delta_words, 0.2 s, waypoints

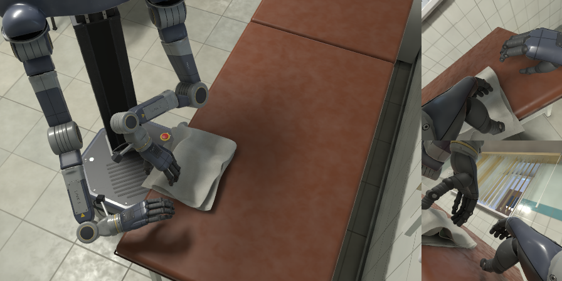R -142 1316 650, 82 53 22, 51 -85 14, 60, tips 15 9 124, 21 84 125, 4 84 125, -13 85 122, -28 87 109. L -164 1314 774, -2 100 -4, -91 0 41, 75, tips 15 -2 125, 21 -92 126, 4 -92 125, -13 -93 121, -28 -93 108. Camera 2073, 0 82 57, 100 0 0

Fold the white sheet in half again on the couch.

R right 0 tipaway 0 open 1t500500500i500500500m500500500r500500500l500499500 L down 20 near 2 tipaway 0 open 1t500500500i500500500m500500500r500500500l500499500
